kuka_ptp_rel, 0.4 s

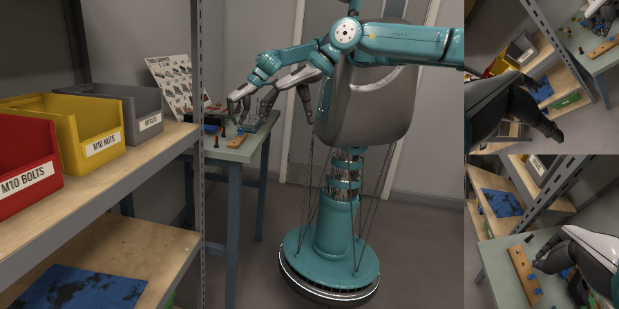R joints 82 -11 -87 82 38 -85 77, 458 170 933, 0 0 -100, 96 28 0, 0, tips 15 37 124, 16 55 125, 7 44 65. L joints 97 121 -83 137 83 -58 19, 319 450 1023, 0 0 -100, -100 0 0, 96, tips 15 12 123, 21 -106 124, 4 -106 125. Torso joints 295. Base. Camera 403 1172 1210, 7 -92 -37, -100 -8 3

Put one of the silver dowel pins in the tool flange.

R: PTP_REL {A1 6.46, A2 5.26, A3 -0.45, A4 11.14, A5 6.03, A6 -9.20, A7 12.43}
R: GRIP(0.4)
R: SET_thumb({thumb_x 1.5, thumb_y 1.0, thumb_z -0.4})
L: PTP_REL {A1 -0.05, A2 -0.06, A3 -0.19, A4 -0.07, A5 -0.14, A6 0.14, A7 0.00}
